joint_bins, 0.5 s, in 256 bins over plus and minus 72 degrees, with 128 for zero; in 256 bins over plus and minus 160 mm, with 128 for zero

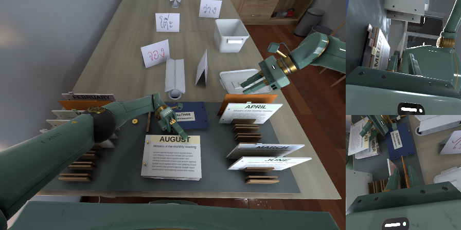R joints 92 54 -98 76 -72 78 76, 545 -265 945, 0 64 -77, 100 1 1, 26. L joints 63 -1 -99 27 -69 130 92, 373 -33 849, -78 -62 -2, -8 6 99, 26. Torso joints 318. Base. Head 2 56. Camera 145 2 1342, 56 2 -83, 3 -100 0

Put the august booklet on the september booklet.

128 128 128 128 128 128 128 59 130 131 130 134 128 115 129 59 128 128 128 128 128 128
